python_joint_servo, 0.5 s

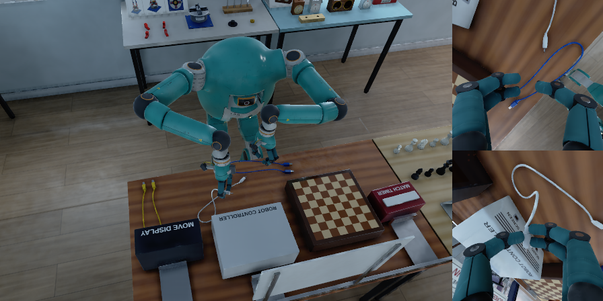R joints 125 73 -88 102 89 -73 -97, 599 -208 130, 32 1 -95, -85 44 -28, 6, tips 0 -13 129, 12 10 130, -12 10 131. L joints 112 39 -62 106 84 -98 121, 469 -18 116, 15 -6 -99, -85 -52 -9, 21, tips 0 20 129, 12 -18 130, -12 -18 130. Torso joints 366. Base. Camera 1205 -377 1178, -60 17 -78, 24 97 2
right.servo_j([2.174, 1.270, -1.542, 1.775, 1.557, -1.277, -1.686])
right.gripper.move(0.006)
right.move_thumb(0.000, -0.013, 0.129)
right.move_index(0.012, 0.010, 0.130)
right.move_middle(-0.012, 0.010, 0.131)
left.servo_j([1.963, 0.686, -1.083, 1.844, 1.470, -1.703, 2.108])
left.gripper.move(0.021)
left.move_thumb(0.000, 0.020, 0.129)
left.move_index(0.012, -0.018, 0.130)
left.move_middle(-0.012, -0.018, 0.130)
torso.move(0.366)
base.move(0.000, 0.000, 0.000)

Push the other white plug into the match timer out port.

right.servo_j([2.179, 1.334, -1.503, 1.622, 1.563, -1.318, -1.373])
right.gripper.move(0.000)
right.move_thumb(0.000, -0.008, 0.127)
right.move_index(0.012, 0.005, 0.128)
right.move_middle(-0.012, 0.005, 0.128)
left.servo_j([1.974, 0.415, -1.160, 1.471, 1.485, -1.713, 2.032])
left.move_index(0.012, -0.018, 0.131)
left.move_middle(-0.012, -0.018, 0.131)
